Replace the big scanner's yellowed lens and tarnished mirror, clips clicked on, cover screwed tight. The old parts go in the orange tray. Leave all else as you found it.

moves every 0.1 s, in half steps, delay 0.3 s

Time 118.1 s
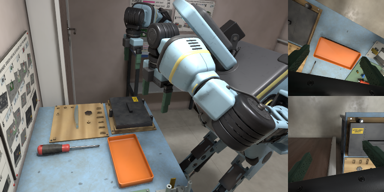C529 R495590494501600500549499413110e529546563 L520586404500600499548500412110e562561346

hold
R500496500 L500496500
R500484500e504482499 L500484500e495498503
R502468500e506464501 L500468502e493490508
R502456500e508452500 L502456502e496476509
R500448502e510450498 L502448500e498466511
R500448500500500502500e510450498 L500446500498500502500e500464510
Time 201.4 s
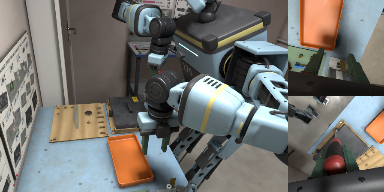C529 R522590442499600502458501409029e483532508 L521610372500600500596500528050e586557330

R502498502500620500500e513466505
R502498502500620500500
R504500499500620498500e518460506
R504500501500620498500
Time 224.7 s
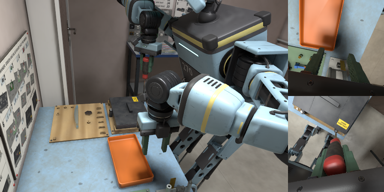C529 R513590476502600500420501560029e485519547 L521610372500600500596500528050e586557330

R501508496502620498500e524460489
R501516496502612498500
R500512498500570500500
R500506500500526500500
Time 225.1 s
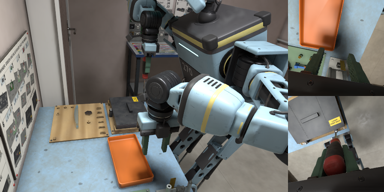C529 R514590475501600498497502600029e489512547 L521610372500600500596500528050e586557330

hold
hold
R498504502500450500500
R499504504500400502500
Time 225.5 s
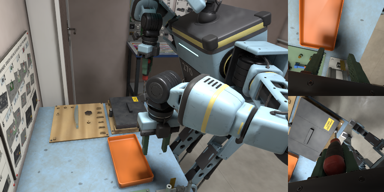C529 R514592475500600498549501587029e493507545 L521610372500600500596500528050e586557330

R499504504500380502500e473542506
R499504504500378502500
R496504503500378500500e478538503
R496504503500378500500
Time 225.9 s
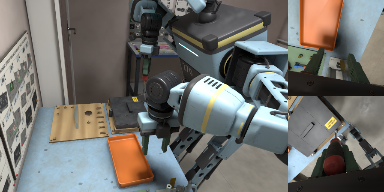C529 R514592475501600499516501599029e490511546 L521610372500600500596500528050e586557330

R496504503500376502500
R496504503500376502500e485534495
R496504501500378500500
R496504501500378500500e485532499
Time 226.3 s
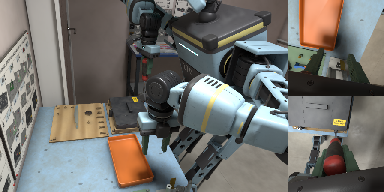C529 R513592476502600500434501575029e486518546 L521610372500600500596500528050e586557330

R496506501500376502500
R498506500500376502500
R498506500502376502500e487530495
R498506500502378500500
